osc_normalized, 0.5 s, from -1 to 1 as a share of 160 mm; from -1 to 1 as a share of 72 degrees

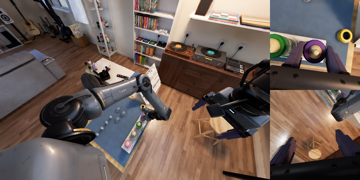R 461 47 1424, 0 0 -100, 0 100 0, 94. L 395 305 898, -26 41 -87, 85 53 0, 53. Base. Camera 191 66 1735, 25 53 -81, 91 -42 0

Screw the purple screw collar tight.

[0.000, 0.000, 0.000, 0.000, 0.000, 0.000, -1.00, -0.001, -0.001, 0.002, -0.012, -0.010, 0.038, -0.37, 0.000, 0.000, 0.000]
